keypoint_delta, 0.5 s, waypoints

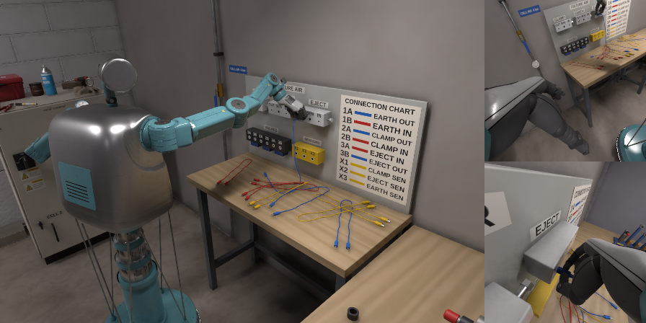R 235 475 1492, 28 90 34, 67 7 -74, 0, tips 16 36 106, 18 57 109, 6 45 63. L -665 559 1590, 24 91 -35, -83 0 -56, 96, tips 15 12 123, 21 -106 124, 4 -106 125. Base. Camera 790, -2 41 91, 100 6 0

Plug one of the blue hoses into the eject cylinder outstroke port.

R499500498498497505505498499t505524484i506475480m500500500 L502501502500498500500499499 B500500500
